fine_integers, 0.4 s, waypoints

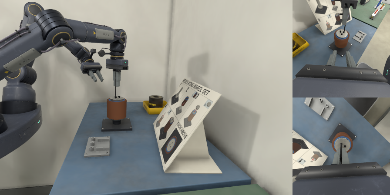R 544 70 223, 0 0 -100, -67 75 0, 4. L 446 222 223, 45 -65 -61, -82 -57 0, 30. Base. Camera 520 -819 363, 19 96 -23, 98 -19 4
54427,6958,22296,11197,-29292,47,448,44557,22192,22333,22187,-11662,10890,2999,0,0,0

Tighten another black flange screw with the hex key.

53960,7208,22298,22988,-21311,69,49,44544,22198,22305,22221,-11648,10864,2999,0,-4,0
